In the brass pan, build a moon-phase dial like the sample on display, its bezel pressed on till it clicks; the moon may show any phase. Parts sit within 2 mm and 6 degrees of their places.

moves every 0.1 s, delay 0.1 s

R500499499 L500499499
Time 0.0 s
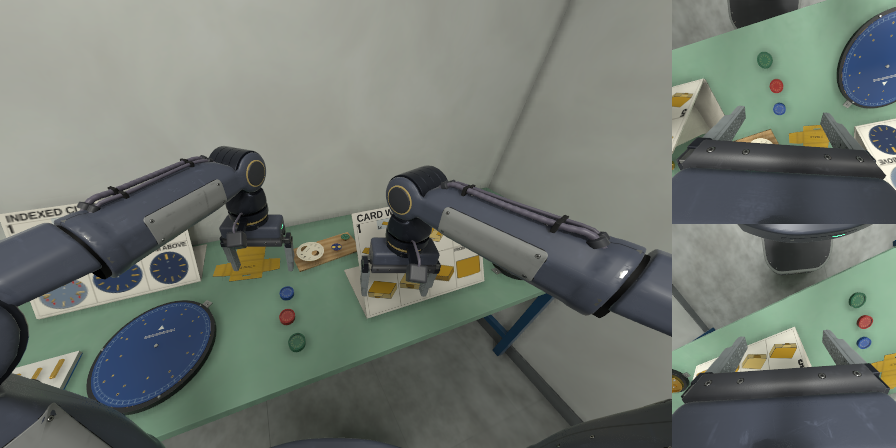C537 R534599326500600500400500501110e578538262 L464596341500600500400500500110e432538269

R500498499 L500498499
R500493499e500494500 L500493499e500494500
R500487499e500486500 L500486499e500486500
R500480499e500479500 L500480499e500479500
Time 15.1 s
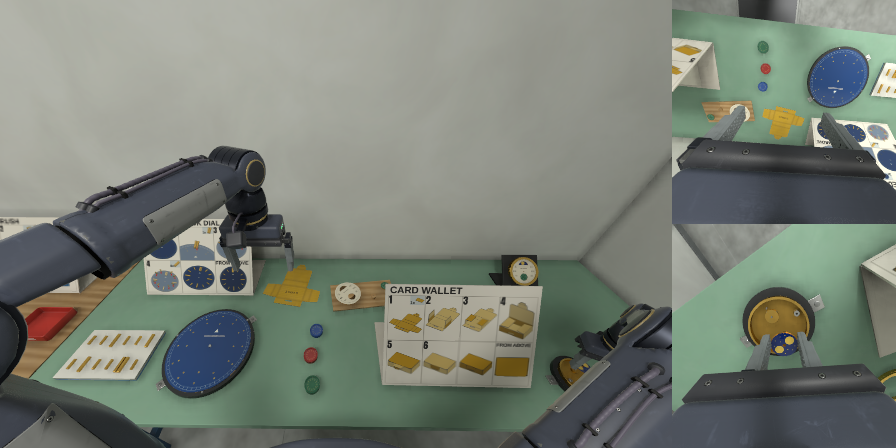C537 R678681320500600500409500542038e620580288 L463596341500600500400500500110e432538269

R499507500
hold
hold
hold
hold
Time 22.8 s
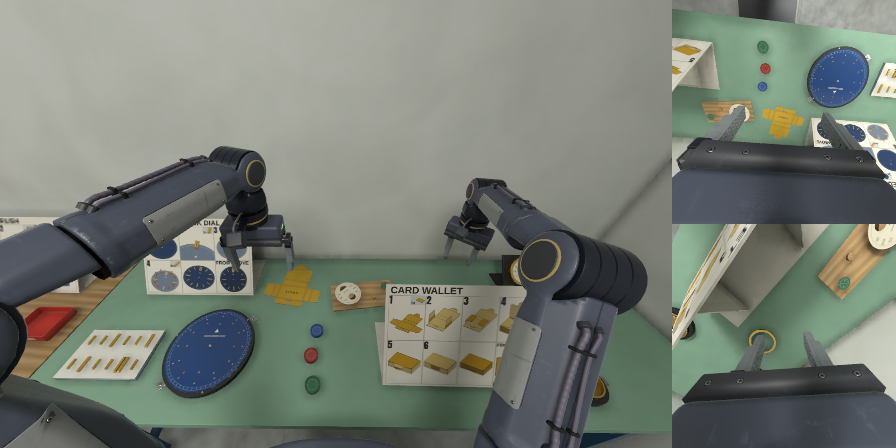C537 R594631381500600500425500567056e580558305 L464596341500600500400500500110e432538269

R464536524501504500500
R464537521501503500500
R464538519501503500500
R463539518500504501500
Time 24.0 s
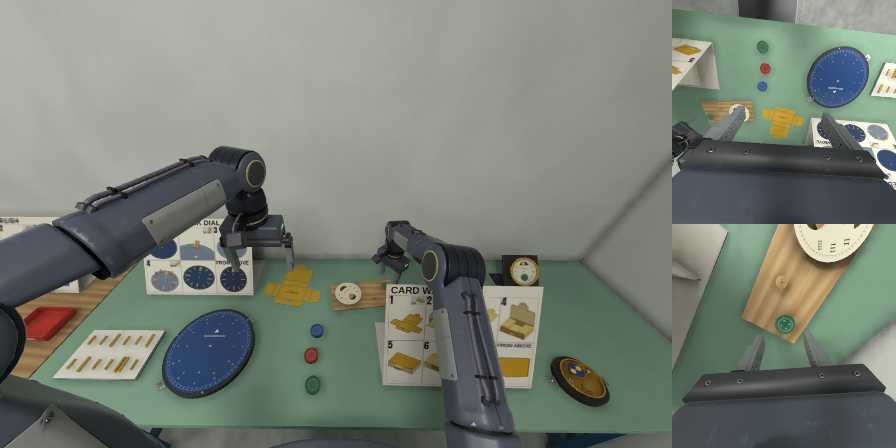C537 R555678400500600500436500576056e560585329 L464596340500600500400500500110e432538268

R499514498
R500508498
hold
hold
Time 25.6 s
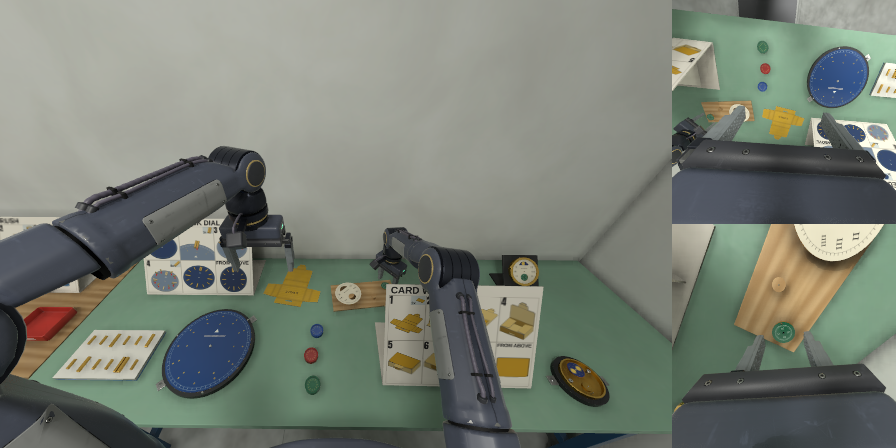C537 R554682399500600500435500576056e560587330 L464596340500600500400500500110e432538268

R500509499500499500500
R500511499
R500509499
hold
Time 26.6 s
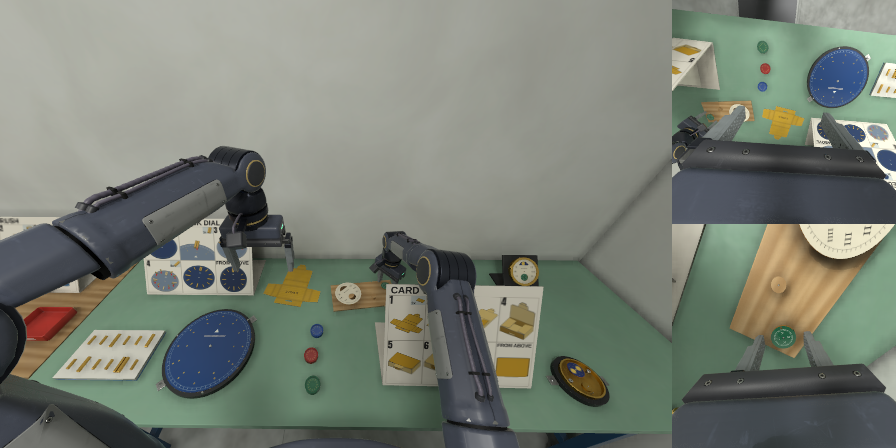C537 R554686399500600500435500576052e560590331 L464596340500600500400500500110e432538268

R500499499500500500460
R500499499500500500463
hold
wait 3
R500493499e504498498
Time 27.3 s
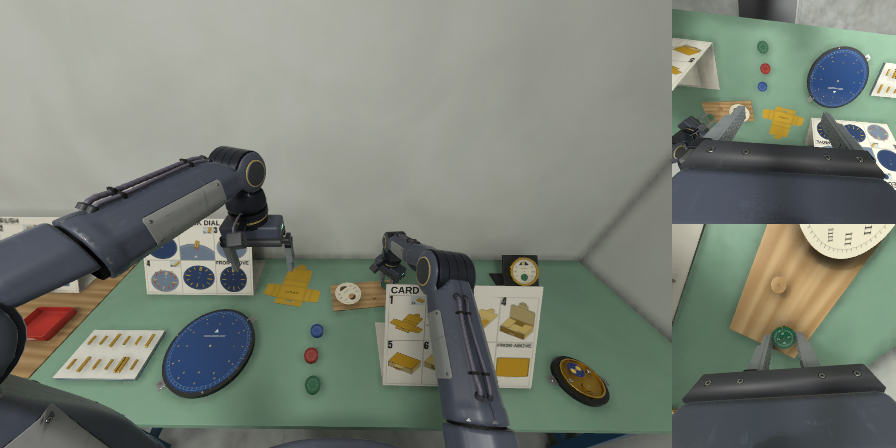C537 R554687400500600500435500576034e560590331 L464596340500600500400500500110e432538268

R500486499
R500479499
R500477499
R500481499
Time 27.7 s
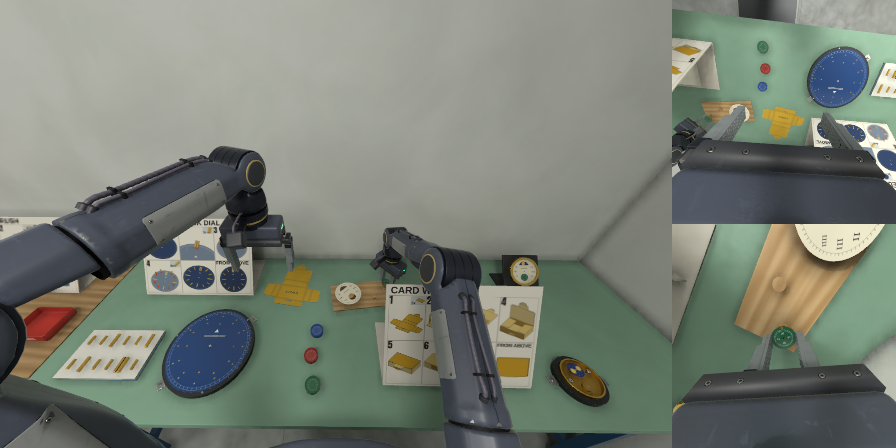C537 R554679399500600500435500576034e561586329 L464596340500600500400500500110e432538268

R500487499
R500493499
hold
hold
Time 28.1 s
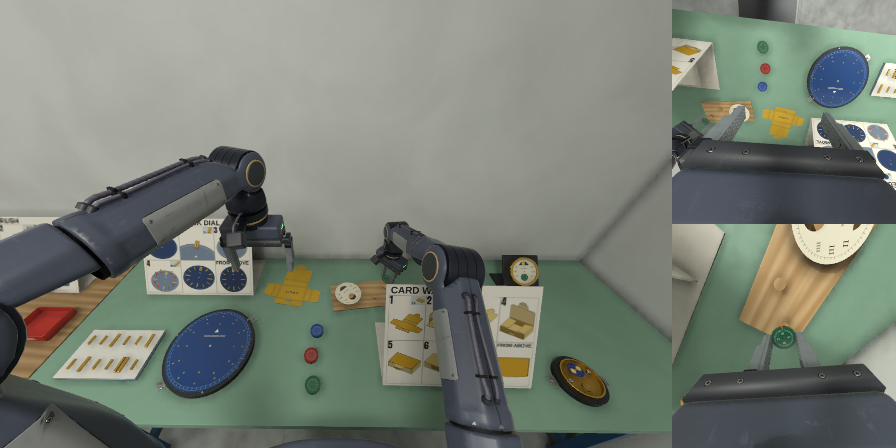C537 R554676400500600500435500576034e561584329 L464596340500600500400500500110e432538268

hold
R506491496501499500500
R512482493501497500500
R522470489500496500500
R528464485499495500500
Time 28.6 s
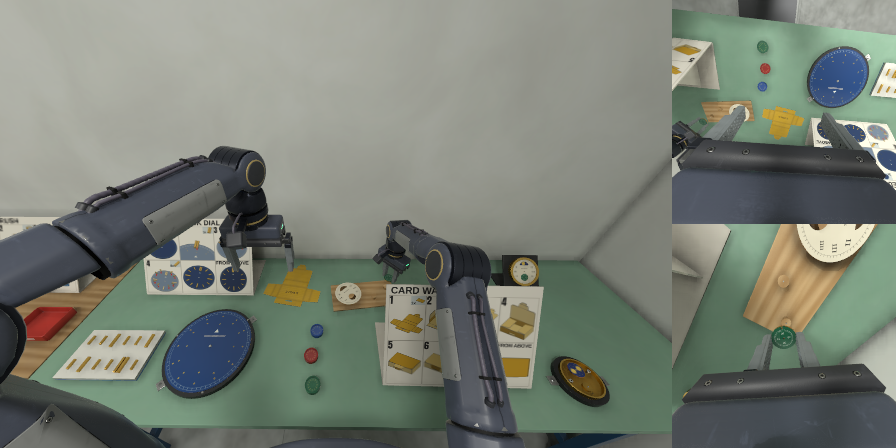C537 R557672398500600501433499574034e564579326 L464596340500600500400500500110e432538268

R532458482500495500500
R533457480500494500500
R535458479500494500500
R535459478499494500500
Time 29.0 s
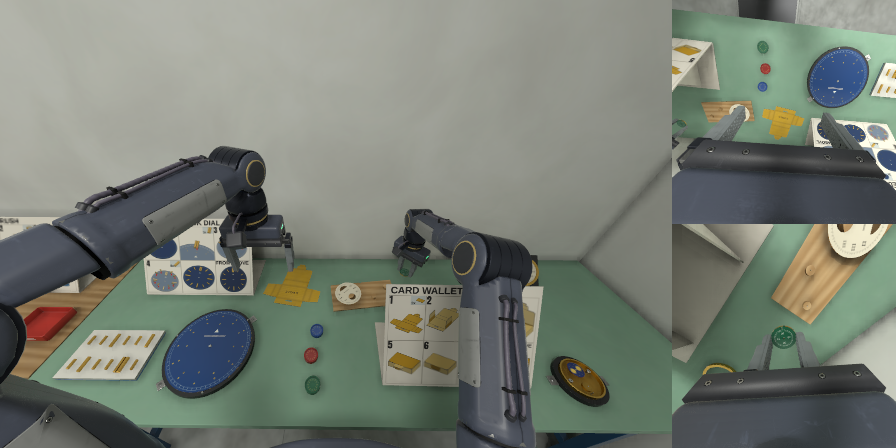C537 R571655391500600501427499568034e572566316 L464596340500600500400500500110e432538268

R534460478499494500500
R534460478499494500500
R534461476500494500500
R534460474500494499500
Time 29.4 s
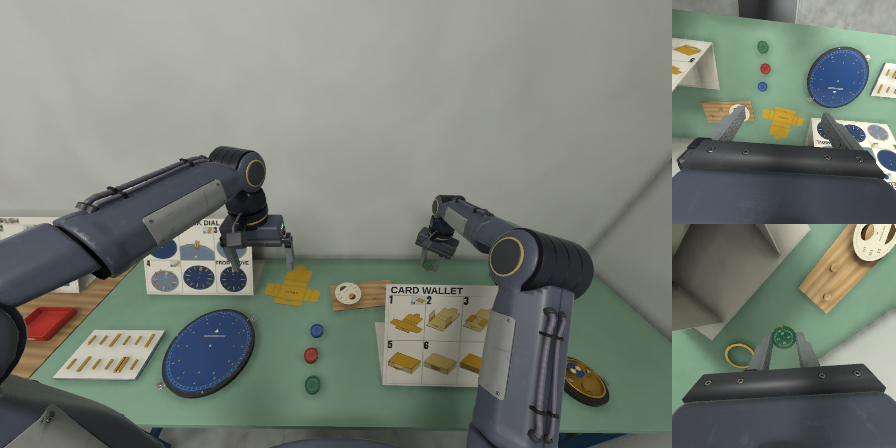C537 R585639383499600500421499562034e579558305 L464596340500600500400500500110e432538269

R534461472500494499500
R534464472499495500500
R535466470499495500500
R535469468500494500500
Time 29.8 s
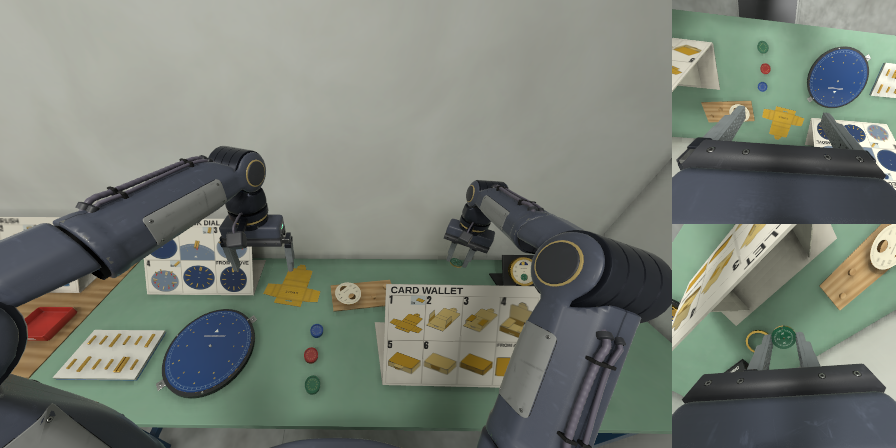C537 R599623372500600500417500555034e584551294 L464596341500600500400500500110e432538269

R536473464500494500500
R536479462500494500500
R537487461500494500500
R537496460500494500500
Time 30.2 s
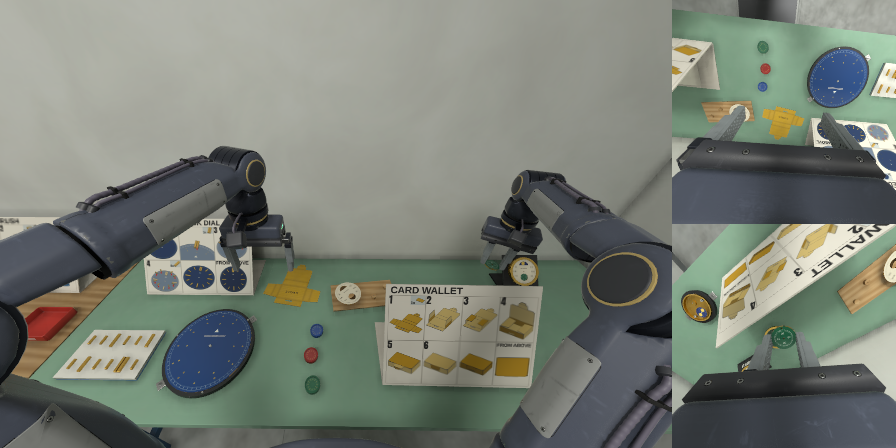C537 R614613357500600501412499548034e588547282 L464596341500600500400500500110e432538269

R538507460499494500500
R536517462499494499500
R536525465500494499500
R535530468500494500500
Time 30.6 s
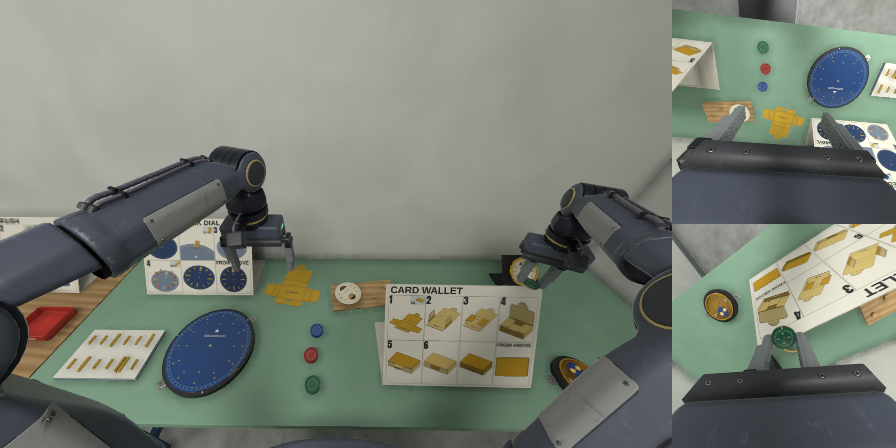C537 R630618342500600500408500540034e591545274 L464596341500600500400500500110e432538269

R534533472500495500500
R533535474500495500500
R534537475500494499500
R534538477500494499500
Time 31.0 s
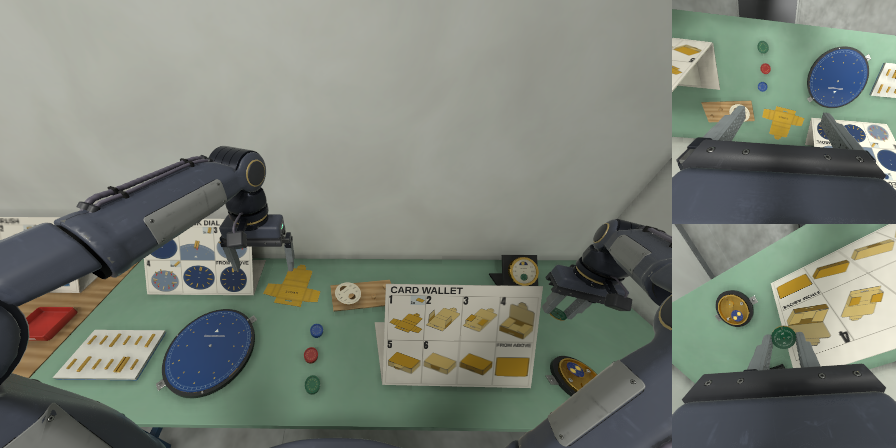C537 R644632330499600500405499532034e596548275 L464596341500600500400500500110e432538269

R534540479500494499500
R533539481501494500500
R534541482501494500500
R534541483500494500500
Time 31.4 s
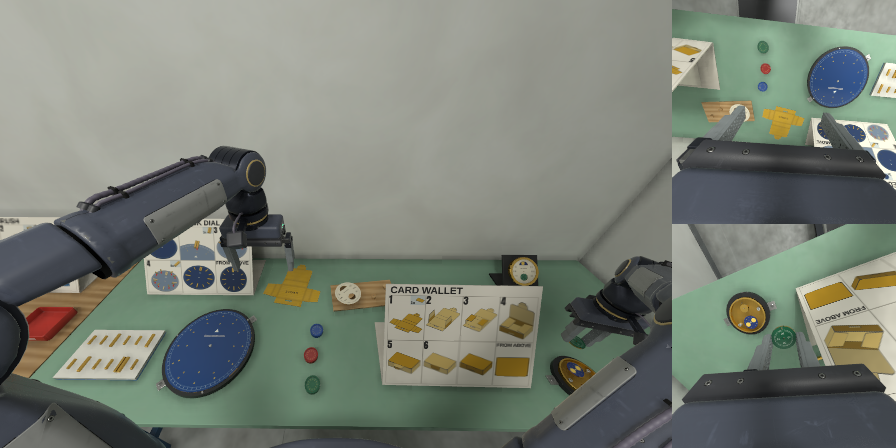C537 R658649322499600500403499524034e605556279 L464596341500600500400500500110e432538269

R534542483500494499500
R533541485500494499500
R532541486500495499500
R529538489501495499500
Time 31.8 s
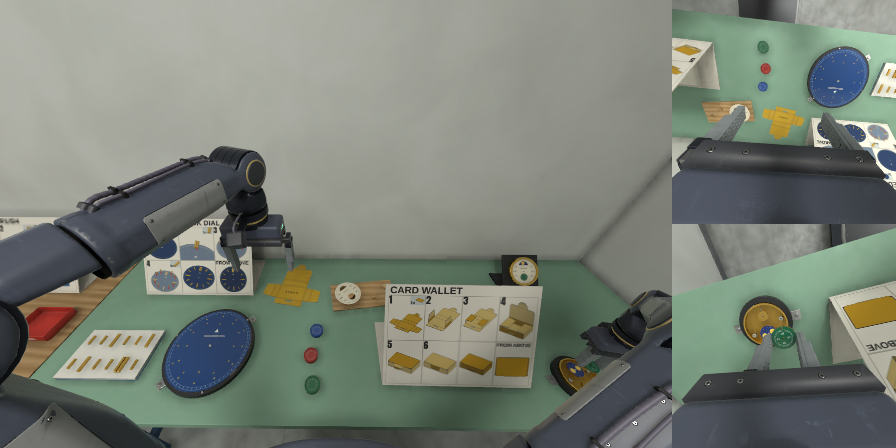C537 R672667316499600500401499515034e616569282 L464596341500600500400500500110e432538269

R520534492501496499500
R511527495
R503519498500499500500
R501513499
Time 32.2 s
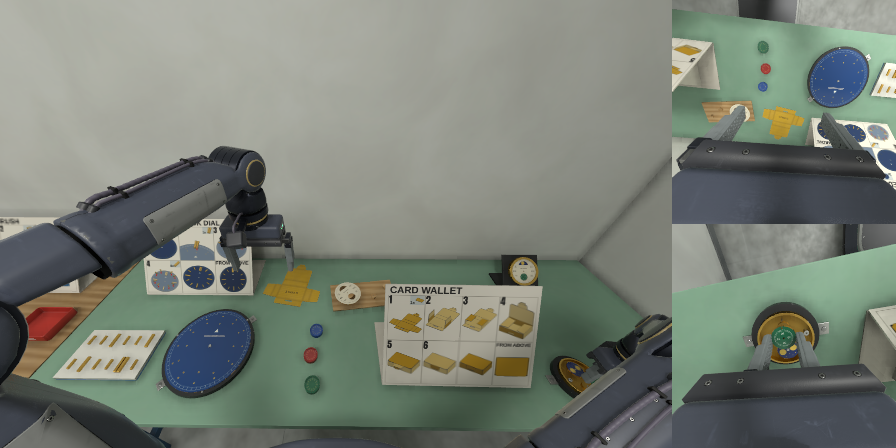C537 R680680313500600500401500511034e622579283 L463596341500600500400500500110e432538269

R499507499
hold
hold
hold
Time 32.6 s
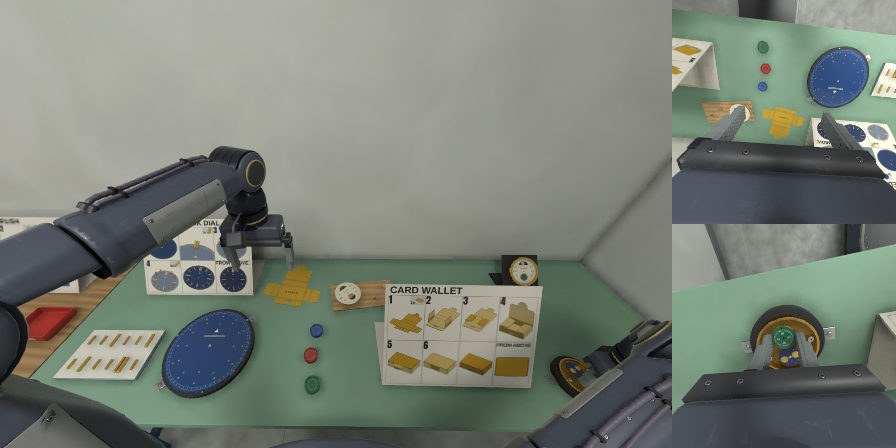C537 R680683313499600500401499511034e622580284 L463596341500600500400500500110e432538269

hold
hold
R499498500
hold
hold
R499499499
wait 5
R498501499
R497504499
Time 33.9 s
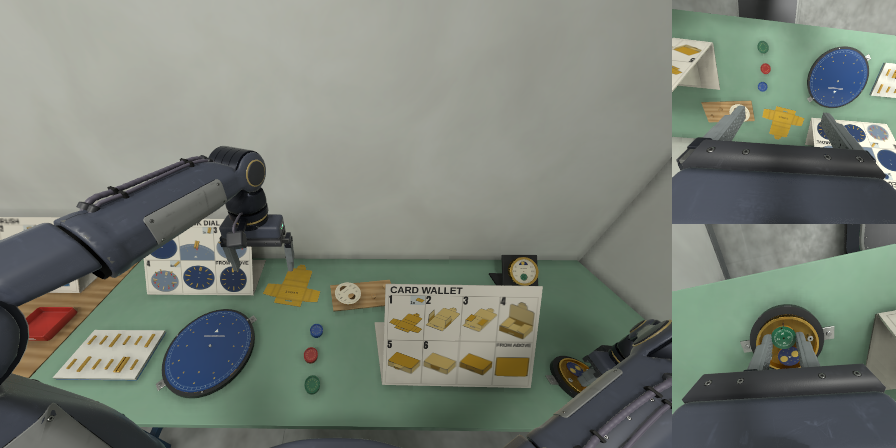C537 R680683314499600500401499511034e622580284 L464596341500600500400500500110e432538269

R497505499
R498503499
R499501500
R499500501
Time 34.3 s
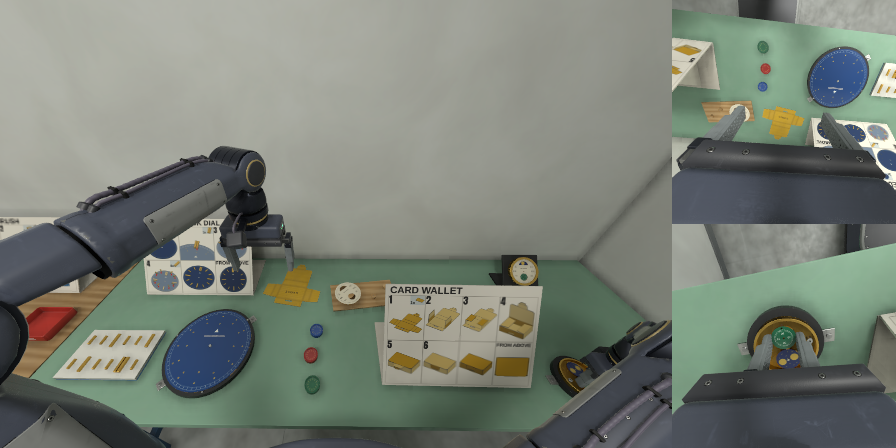C537 R679685313499600500401499511034e622581284 L464596341500600500400500500110e432538269

R498499500
hold
R498499498
R499499497
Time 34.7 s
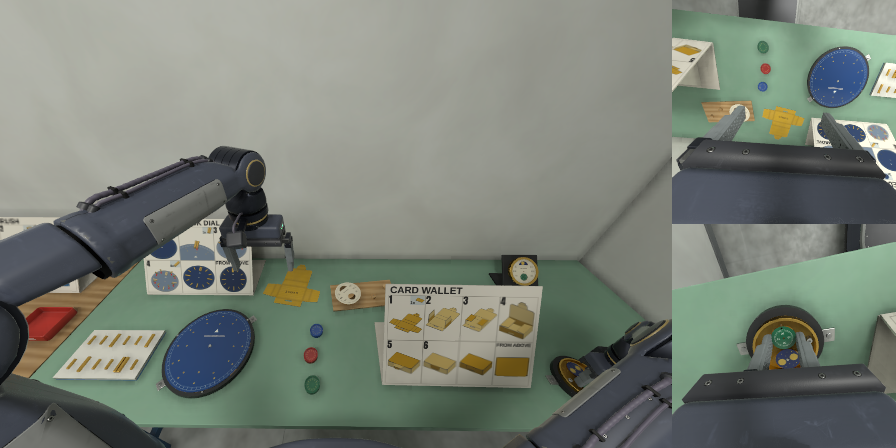C537 R679685314499600500401499511034e622581284 L464596341500600500400500500110e432538269

R500499497
R501499498
R501499500
R500499501
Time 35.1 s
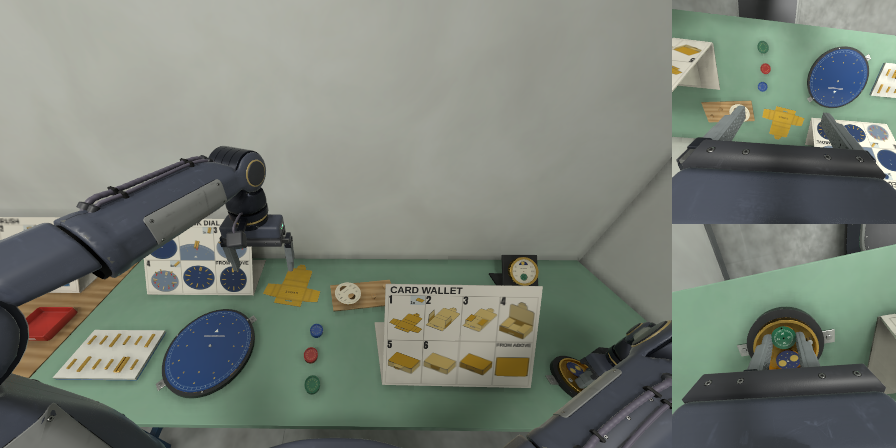C537 R679685313499600500401499511034e623581284 L464596341500600500400500500110e432538269

R499499501
R498499501
R498499500
R498500498
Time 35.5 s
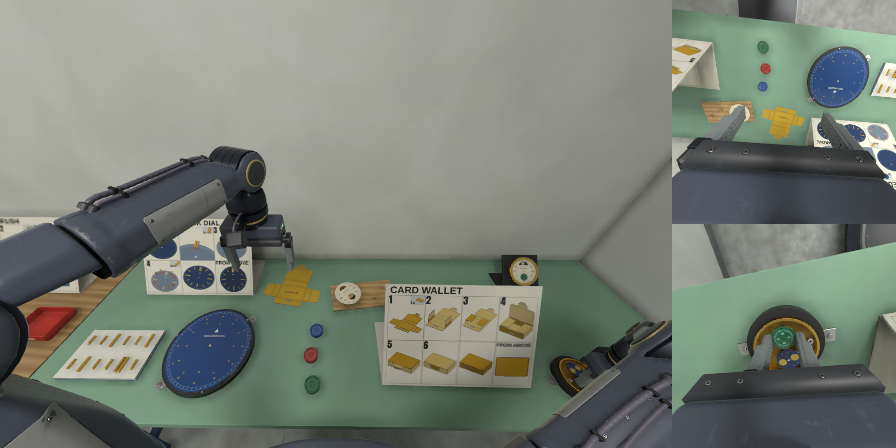C537 R679685314499600500401499511034e622581284 L464596341500600500400500500110e432538269

R498501498
R498501498500501500500
hold
hold
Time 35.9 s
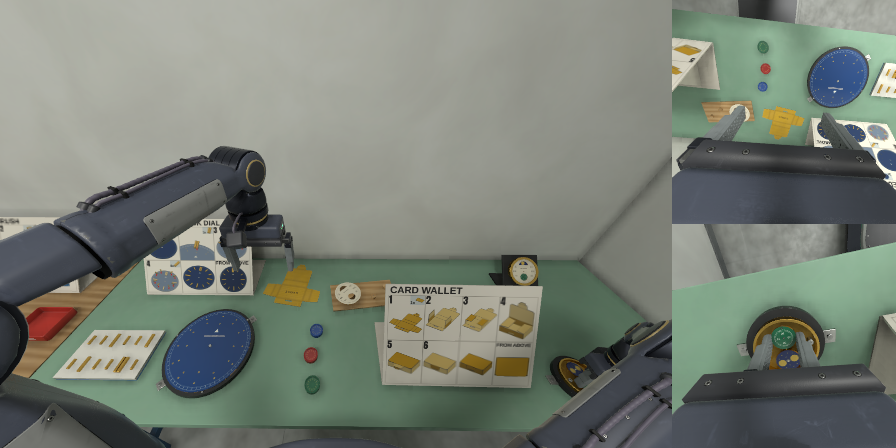C537 R679686314500600500401500511034e622581284 L463596341500600500400500500110e432538269

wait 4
R498499499500500500514
R498499499500500500505
hold
hold
hold
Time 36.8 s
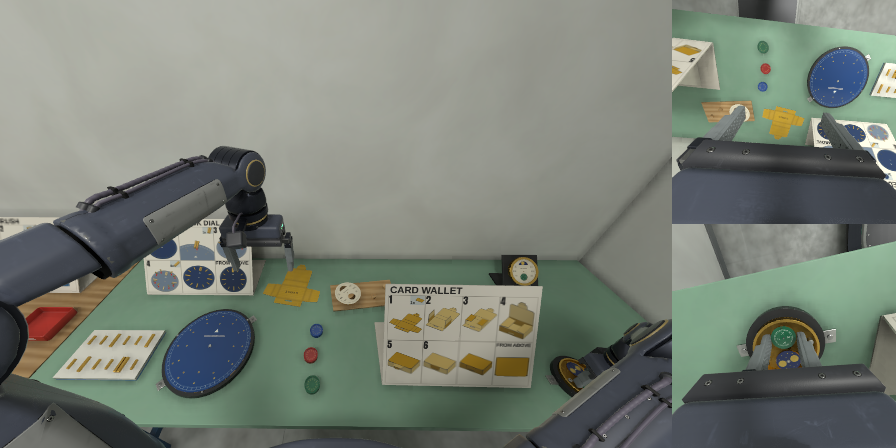C537 R679686314500600500401500511039e622581284 L463596341500600500400500500110e432538269

hold
R500496499
R500492499
R500486499500500500536
R499481499
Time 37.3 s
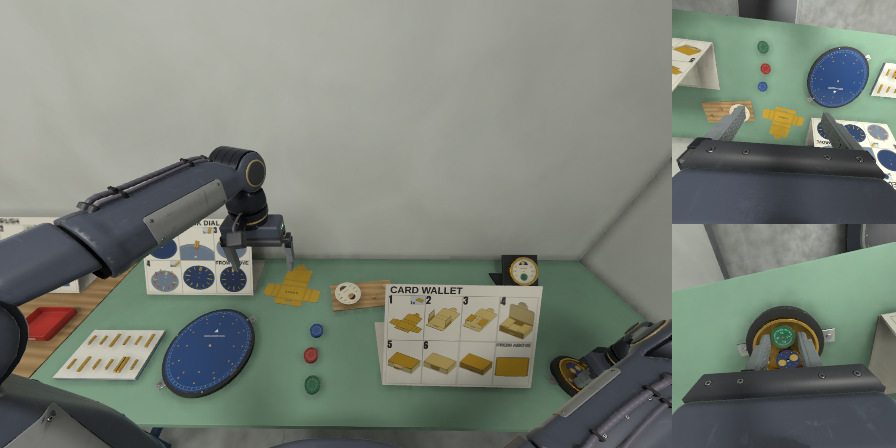C537 R679684314500600500401500511039e622580284 L464596341500600500400500500110e432538269

R499480499
R499483499
R499490499
hold
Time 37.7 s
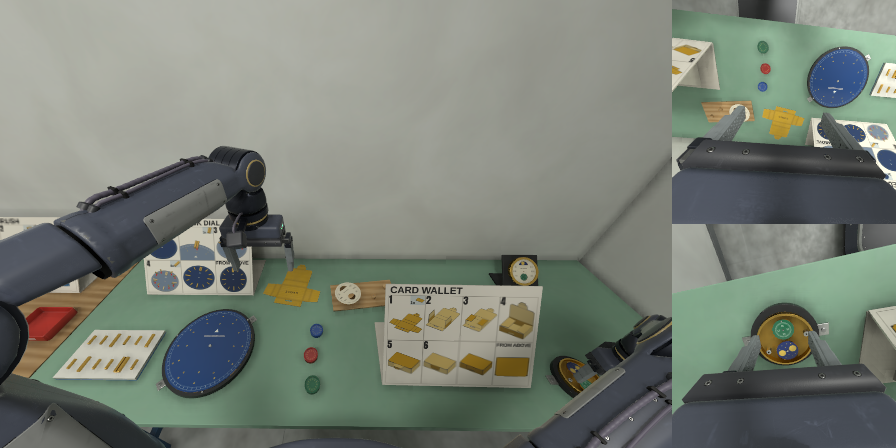C537 R679677314500600500401500511075e620576283 L464596341500600500400500500110e432538269

hold
hold
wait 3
R494491499501500500535
R486482500501501500500
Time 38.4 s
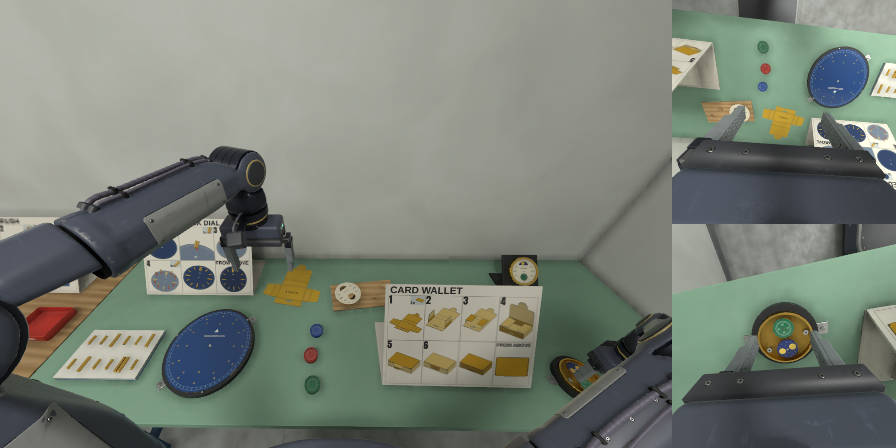C537 R679677313499600500401500511075e620575283 L464596341500600500400500500110e432538269

R476470503500502500500
R468463506500502500500
R463459508500503500500
R460459509500503500500
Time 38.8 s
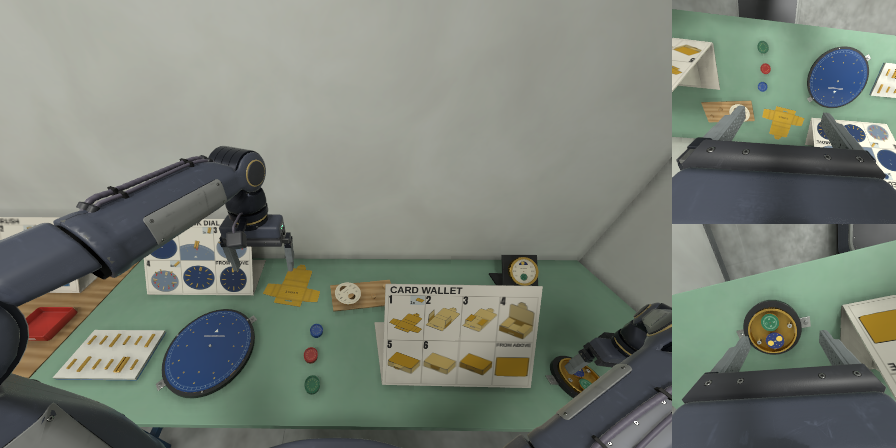C537 R669665315500600501401500514110e610562280 L463596341500600500400500500110e432538269

R459460510499503500500
R458459511499503500500
R458460512500503500500
R458460514500503501500
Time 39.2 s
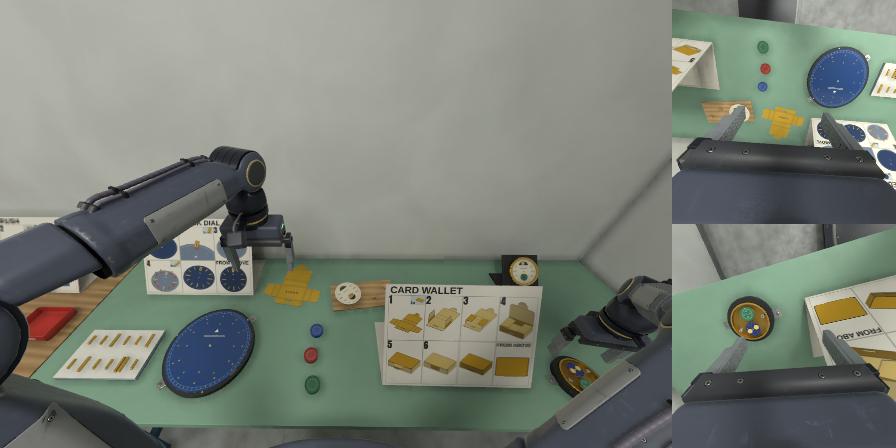C537 R652648320500600500402500518110e599550274 L464596341500600500400500500110e432538269

R459461516500503501500
R460462518500503501500
R459464520500503500500
R460466521500503500500
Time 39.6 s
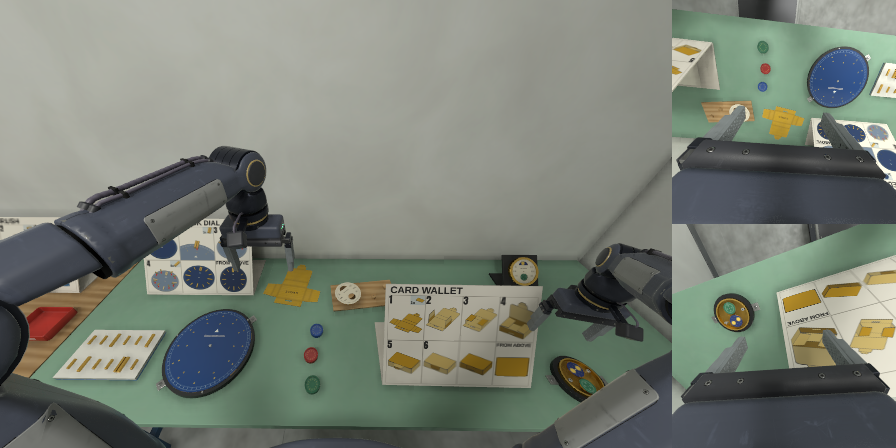C537 R636633327500600500403500523110e591544269 L464596341500600500400500500110e432538269

R460467523500503500500
R459469525500503501500
R458473528500503501500
R459477531500503500500
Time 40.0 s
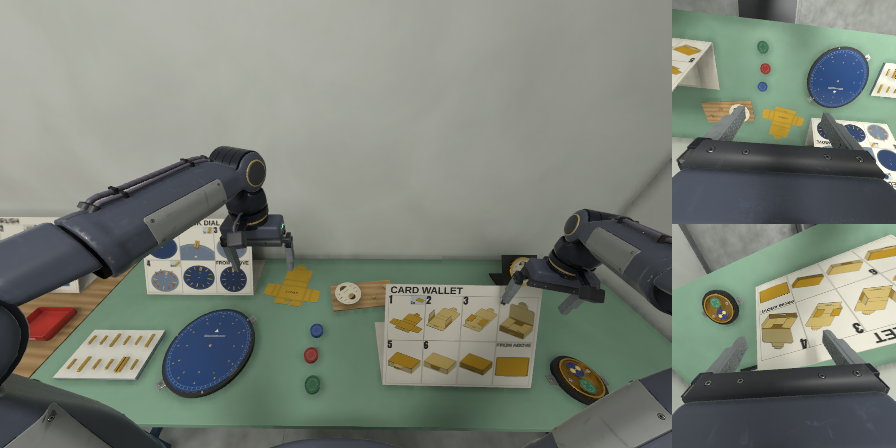C537 R620620337500600500404500527110e588542268 L464596341500600500400500500110e432538269

R458481534500503500500
R458487534500503500500
R457494535500502501500
R455500536500503501500
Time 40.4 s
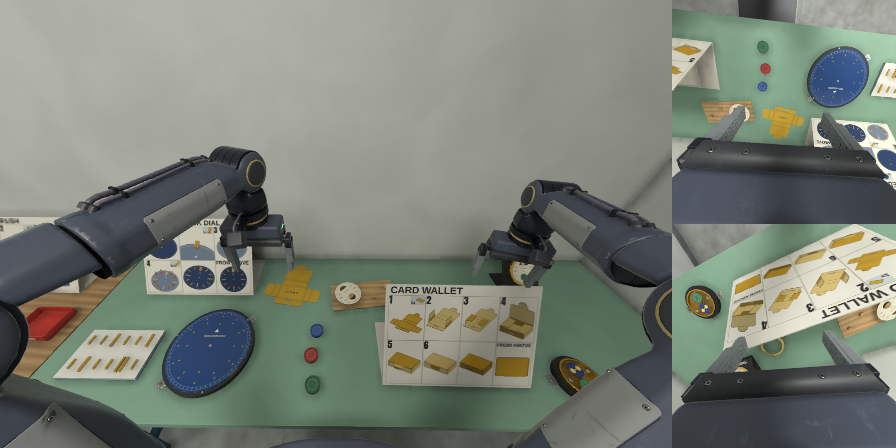C537 R603613351500600500405500531110e585544277 L464596341500600500400500500110e432538269

R456506535500503500500
R457511532501503500500
R456517530501503500500
R456521527501503500500
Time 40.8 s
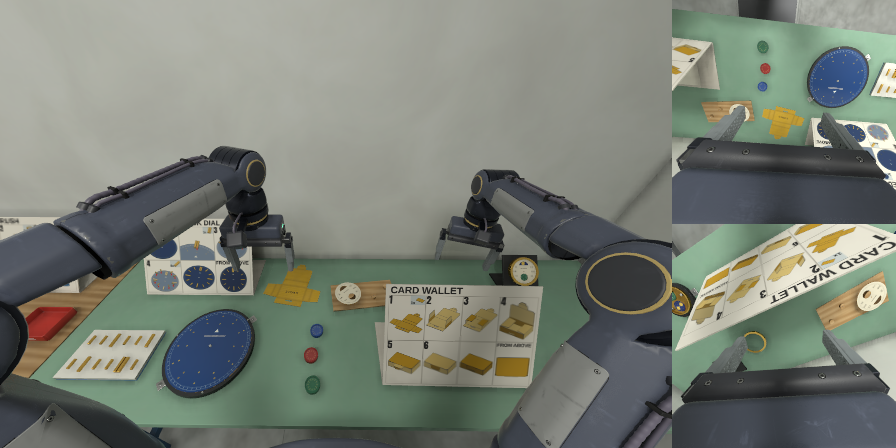C537 R585617366500600500406500535110e581547290 L464596341500600500400500500110e432538269

R457524525500503500500
R458526523500503500500
R458529521501503500500e486516528
R457532519501502500500
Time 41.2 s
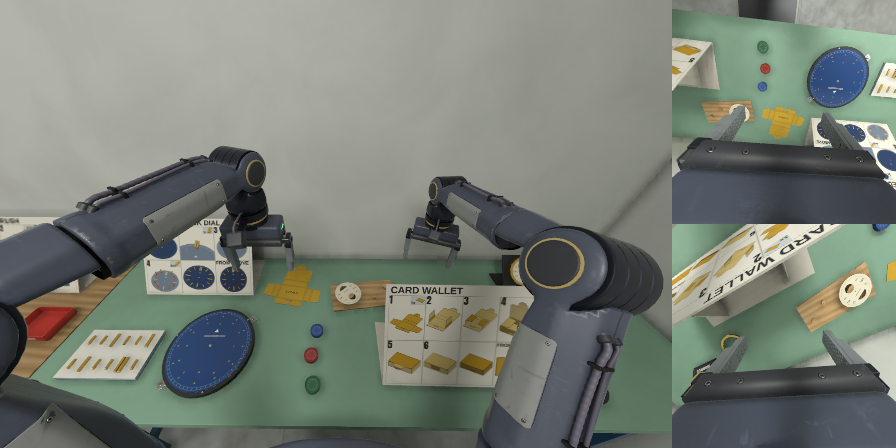C537 R567627376500600499408501540110e574553301 L464596341500600500400500500110e432538269

R457533517501503501500
R458533515501503501500
R458534512500503500500
R457535512500503500500
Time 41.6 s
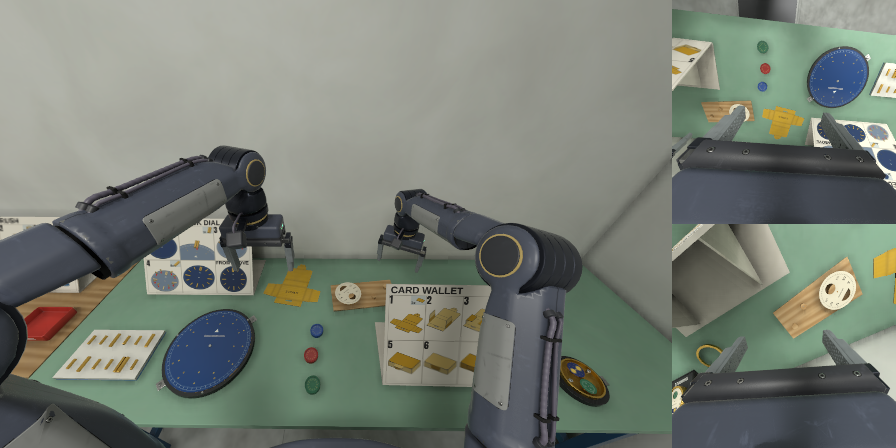C537 R550641384500600500410500543110e566560312 L464596340500600500400500500110e432538269

R458536511501503500500
R458538509501503500500
R458538506501503500500
R459538505500503501500
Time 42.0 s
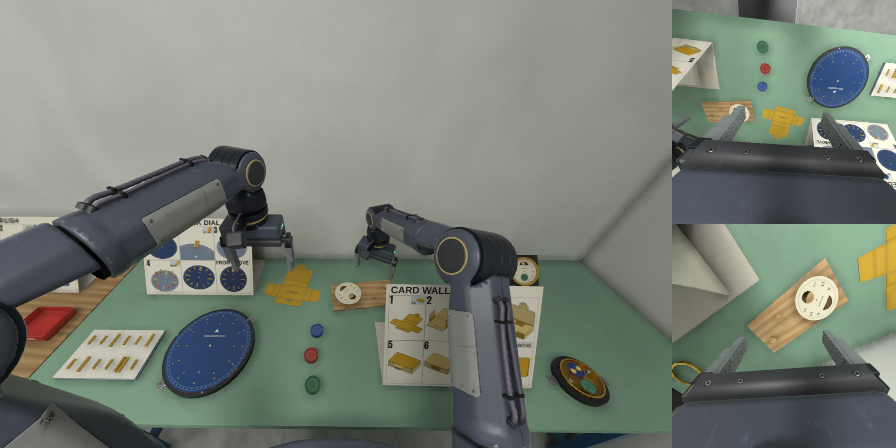C537 R533656388500600500412500547110e555569320 L464596340500600500400500500110e432538268

R463538503500502501500
R467538503501502500500
R478532502501502500500
R488528500
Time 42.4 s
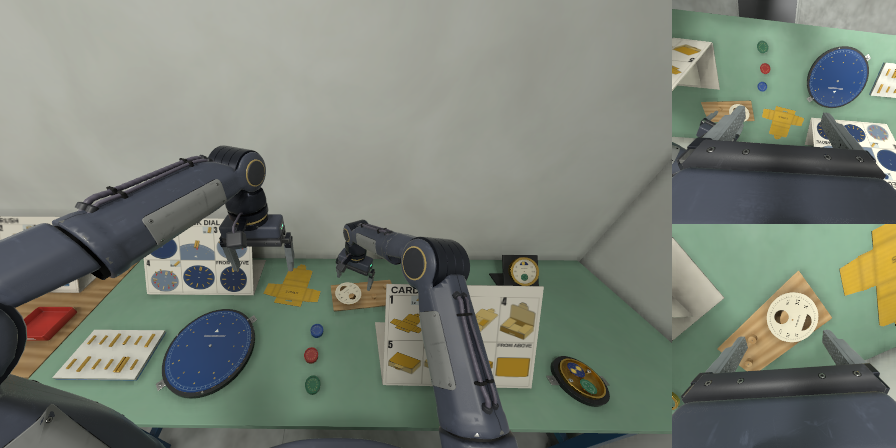C537 R518672390500600500414500550110e546579326 L464596340500600500400500500110e432538268

R496521500
R500515499
R500507499
hold
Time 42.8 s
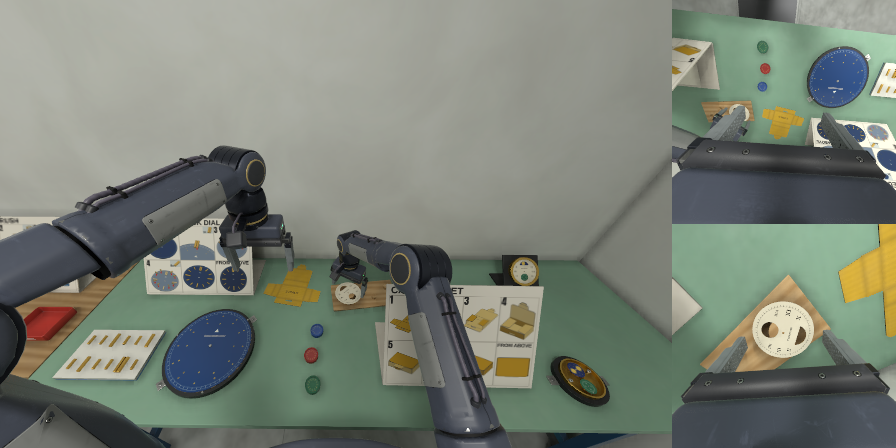C537 R516680390500600500414500551110e544583328 L464596340500600500400500500110e432538268

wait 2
R501499499
hold
R502500499
R502500499
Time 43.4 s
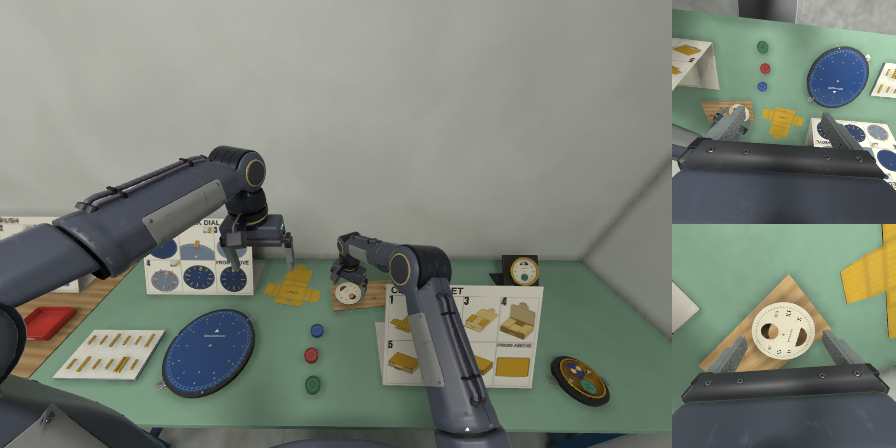C537 R516681390500600500414500551110e545583328 L464596340500600500400500500110e432538268

R502499499
hold
hold
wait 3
R500505498
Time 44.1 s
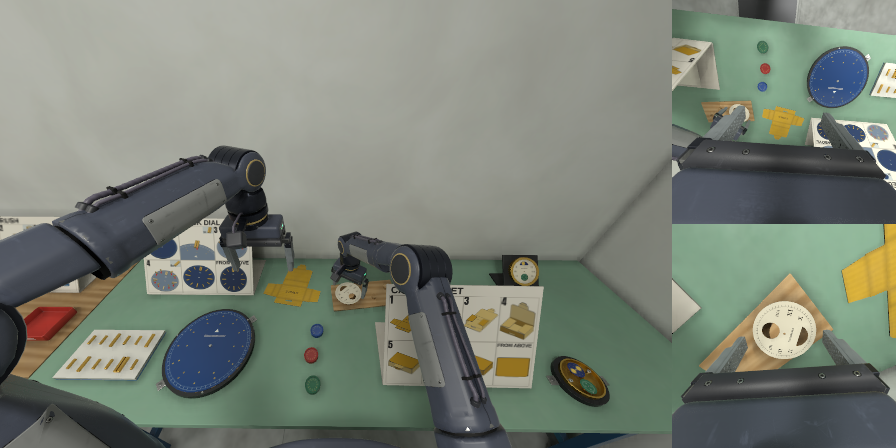C537 R516681390500600500414500551110e545583328 L464596340500600500400500500110e432538268

R500510498
R500512498
R500508499
R500505499
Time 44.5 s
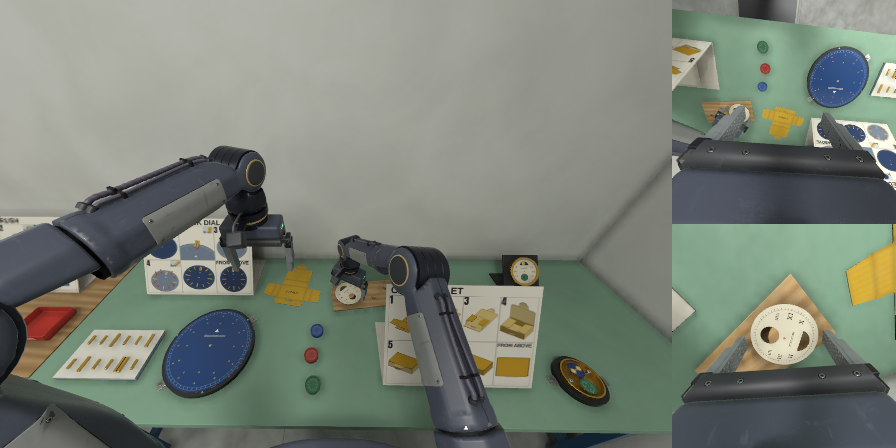C537 R516685390500600500414500551110e544585329 L464596340500600500400500500110e432538268

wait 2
R501499499500500500460
R501499499500500500460
R500499499500500500460
R500499499
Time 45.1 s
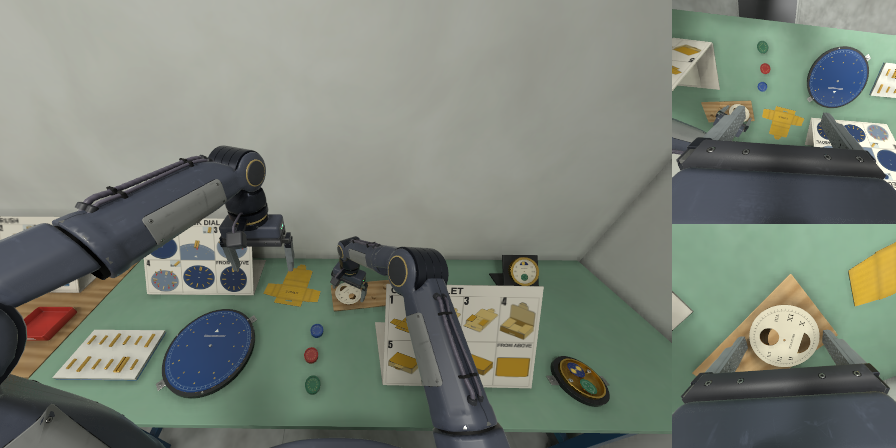C537 R516685390500600500414500551110e544586329 L464596340500600500400500500110e432538268

R500499499500500500460
R501499499500500500490
R501499499500500500490
R501499499500500500490
hold
R500499499
hold
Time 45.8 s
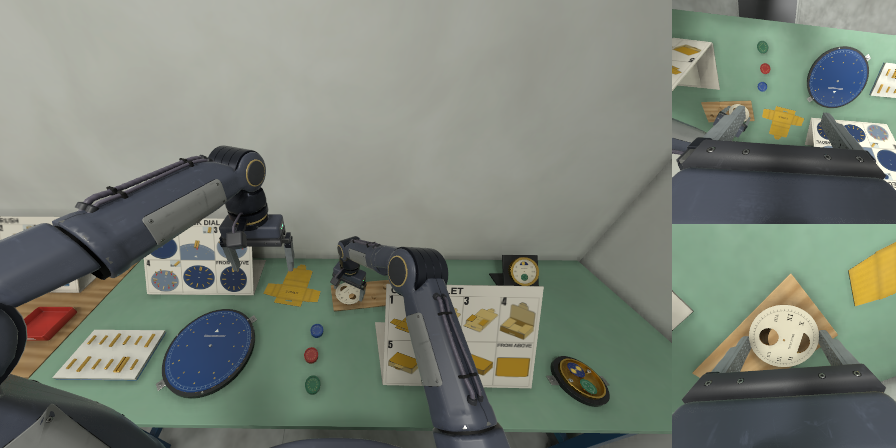C537 R516685390500600500414500551099e544586329 L464596340500600500400500500110e432538268

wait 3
R501493499
R501487499
R500480499
R500478499
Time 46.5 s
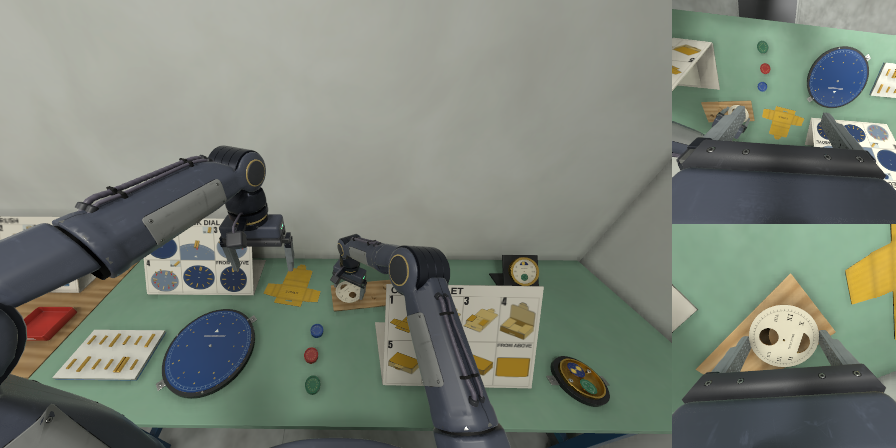C537 R516681390500600500414500551099e545583328 L464596340500600500400500500110e432538268

R500480499
R500486499
R500492499
hold
